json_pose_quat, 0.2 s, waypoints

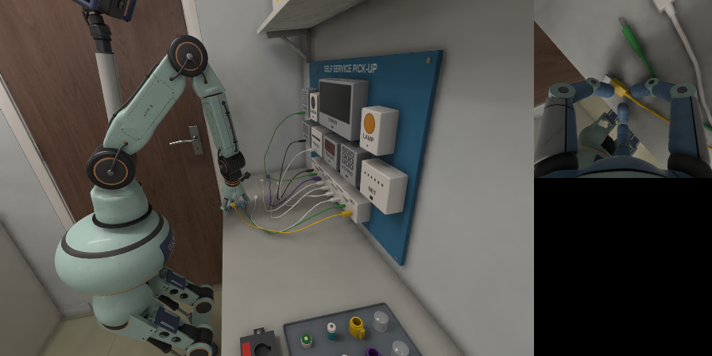R 286 177 12, -9 39 -92, 21 -89 -40, 27, tips 0 -22 132, 18 10 133, -18 11 133. Base. Camera 318 -742 539, 12 90 -42, 98 -17 -9
{"arm": {"position": [0.286, 0.177, 0.012], "rotation": [0.201, -0.973, -0.111, 0.022], "gripper": 0.027, "thumb": [0.000, -0.022, 0.132], "index": [0.018, 0.010, 0.133], "middle": [-0.018, 0.011, 0.133]}, "base": [0.000, 0.000, 0.000]}

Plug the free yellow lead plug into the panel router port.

{"arm": {"position": [0.285, 0.177, 0.006], "rotation": [0.201, -0.973, -0.111, 0.021], "gripper": 0.026, "thumb": [0.000, -0.021, 0.132], "middle": [-0.018, 0.010, 0.133]}}
